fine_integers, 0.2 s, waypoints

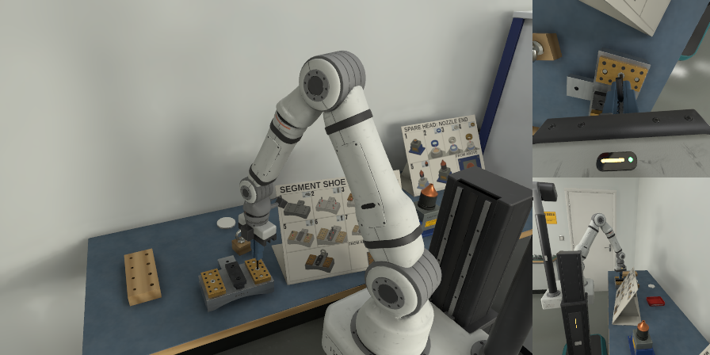R 183 -391 113, 0 -1 -100, -24 97 -1, 5. Base. Camera 543 343 806, -41 -78 -47, -88 47 0
18265,-39144,11335,3769,-31177,125,533,0,0,0

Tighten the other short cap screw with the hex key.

18172,-39097,11319,-3736,-31203,170,38,-10,5,4
